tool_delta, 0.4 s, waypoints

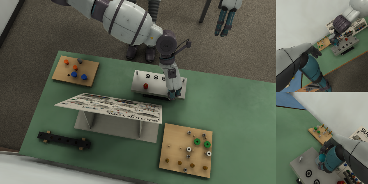R 132 869 347, 0 100 0, 16 0 -99, 26, tips 20 35 153, 34 82 154, 8 79 153. L 326 662 581, 0 100 0, 19 0 98, 119, tips 21 14 152, 30 -130 154, 6 -130 154. Base. Camera 1772, -3 93 36, 100 3 0

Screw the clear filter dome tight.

R501502500500499536485t504518495i499495500m501497499 L500499501 B500500500
